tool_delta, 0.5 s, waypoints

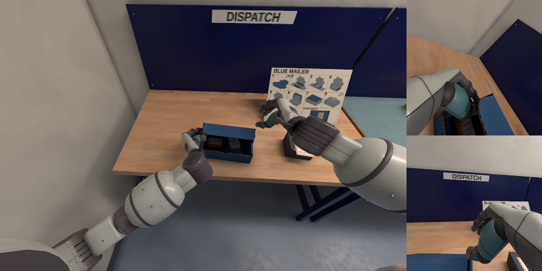R 239 457 491, -38 79 48, 41 -32 85, 43, tips 21 27 153, 30 89 154, 6 90 155. L -3 578 517, 52 35 78, 86 -22 -47, 5, tips 22 -44 153, 30 -68 154, 6 -72 154. Base. Camera 695, 0 76 65, 100 0 0

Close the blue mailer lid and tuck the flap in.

R586462534512480465509t500494500i500505500m500505500 L499499500500500500495t500497499i500504499m500501500 B500500500
